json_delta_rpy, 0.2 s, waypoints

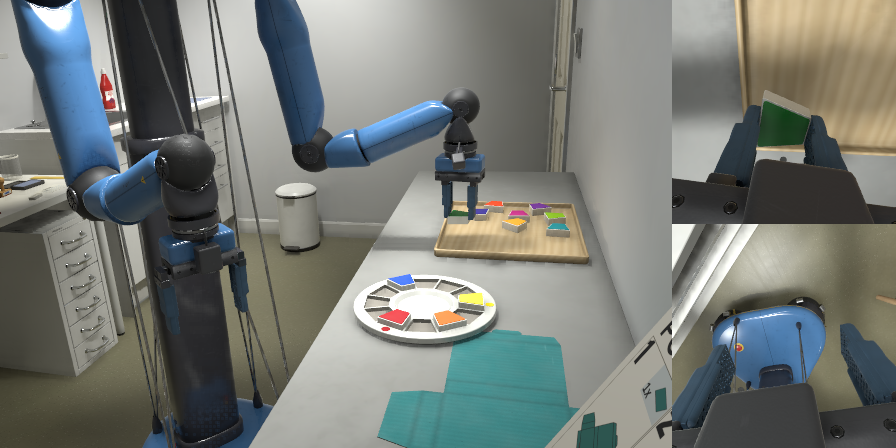R 439 -142 87, 0 0 -100, 0 -100 0, 94. L 334 470 77, 0 0 -100, 85 53 0, 40. Camera 1193 -393 474, -80 51 -32, 55 83 -6

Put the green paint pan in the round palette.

{"right": {"position": {"x": -0.1, "y": -0.1, "z": 0.3}}, "left": {"position": {"x": 14.3, "y": -15.6, "z": 0.7}, "rotation": {"roll": 0.0, "pitch": 0.0, "yaw": -9.0}, "grip": 0.37}}
